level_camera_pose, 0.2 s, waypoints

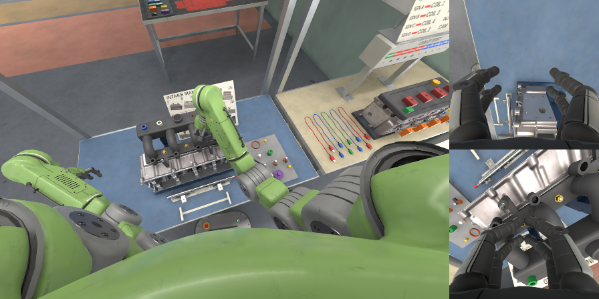R -83 620 384, -12 99 8, -97 -14 22, 0, tips 18 -7 147, 18 8 147, -18 7 147, -18 -8 146. L -553 680 162, 1 100 0, -32 0 95, 84, tips 18 50 146, 18 -50 147, -18 -50 147, -18 50 147. Base. Camera 917, 0 89 45, 100 0 0
R479655346488599508403486522000t500500500i500500500m500500500r500500500 L362670291501600500468500595084t500500500i500500500m500500500r500500500 B500500500

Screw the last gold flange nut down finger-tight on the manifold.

R479651347491599508409488540000t500501500i500499500m500499500r500501500
